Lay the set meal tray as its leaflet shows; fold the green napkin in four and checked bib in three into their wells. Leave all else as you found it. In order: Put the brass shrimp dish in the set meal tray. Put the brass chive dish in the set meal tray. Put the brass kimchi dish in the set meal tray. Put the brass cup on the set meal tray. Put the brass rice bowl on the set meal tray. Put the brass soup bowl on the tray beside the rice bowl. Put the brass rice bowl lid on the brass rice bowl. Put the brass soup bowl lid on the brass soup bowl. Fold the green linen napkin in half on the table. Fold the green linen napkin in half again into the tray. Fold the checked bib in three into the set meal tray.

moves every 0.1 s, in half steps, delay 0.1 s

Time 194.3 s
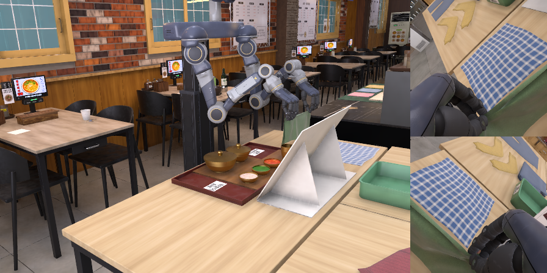C517 R592601642500600500584500446000t516544622i522554625m504551625r487547622l473549609e509597667 L623601679500600500434500575000t517453621i520441626m504448623r487450621l473448609e571599746

hold
hold
hold
hold
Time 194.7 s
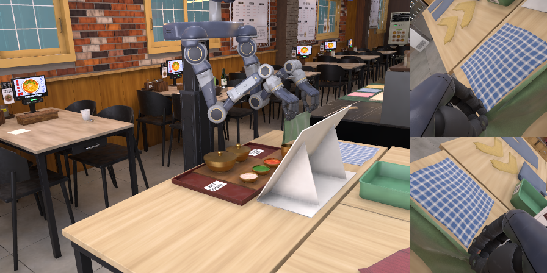C517 R591601642500600500584500446000t516544622i522554625m504551625r487547622l473549609e509597667 L623601679500600500434500575000t517453621i520441626m504448623r487450621l473448609e571599746

hold
hold
hold
hold
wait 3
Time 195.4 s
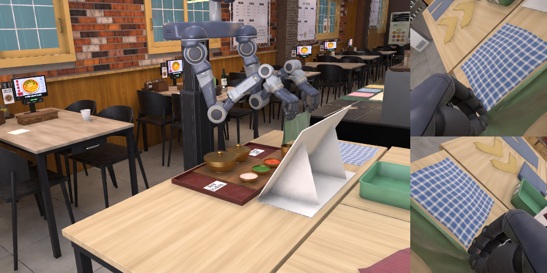C517 R591601642500600500584500446000t516544622i522554625m504551625r487547622l473549609e509597667 L623601679500600500434500575000t517453621i520441626m504448623r487450621l473448609e571599746

hold
hold
hold
hold
